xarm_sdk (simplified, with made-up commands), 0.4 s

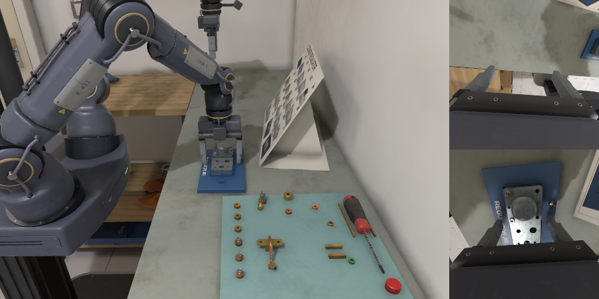R 453 59 883, 1 -1 -100, 100 0 1, 84. L 424 416 1101, 0 0 -100, 0 -100 0, 110. Base. Camera 498 -761 1350, -4 88 -47, 100 2 -4
right.set_servo_cartesian([453.5, 59.4, 883.4, 179.7, 0.4, 89.8])
right.set_gripper_position(647)
left.set_servo_cartesian([423.8, 415.7, 1101.3, 179.9, 0.1, 0.0])
left.set_gripper_position(850)
base.move(0.0, 0.0, 0.0)

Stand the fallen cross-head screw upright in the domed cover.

right.set_servo_cartesian([453.7, 91.9, 936.4, 180.6, -1.3, 90.8])
left.set_servo_cartesian([423.6, 415.6, 1101.5, 179.9, 0.1, 0.0])
base.move(-0.1, 0.1, 0.0)
